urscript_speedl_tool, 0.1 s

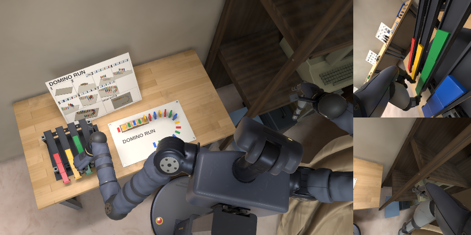R 513 884 447, 0 100 0, 19 0 98, 96, tips 15 -12 123, 21 106 124, 4 106 125, -13 107 122, -28 104 102. L -309 1395 308, 12 96 -27, 92 0 39, 23, tips 15 -20 124, 15 -73 126, 6 -43 74, -10 -40 66, -22 -39 60. Base. Camera 1470, 8 92 39, 100 -9 0

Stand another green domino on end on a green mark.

speedl(in_tool([0.000, 0.000, 0.000, 0.00, 0.00, 0.00]), a=5) # right
rq_move(0) # right
set_thumb([0.000, 0.000, 0.000]) # right
set_index([0.000, 0.000, 0.000]) # right
set_middle([0.000, 0.000, 0.000]) # right
set_ring([0.000, 0.000, 0.000]) # right
set_little([0.000, 0.000, 0.000]) # right
speedl(in_tool([0.031, -0.002, 0.035, 0.00, 0.00, 0.00]), a=5) # left
rq_move(193) # left
set_thumb([0.000, 0.000, 0.000]) # left
set_index([0.000, 0.000, 0.000]) # left
set_middle([0.000, 0.000, 0.000]) # left
set_ring([0.000, 0.000, 0.000]) # left
set_little([0.000, 0.000, 0.000]) # left
set_base([0.000, 0.000, 0.00])
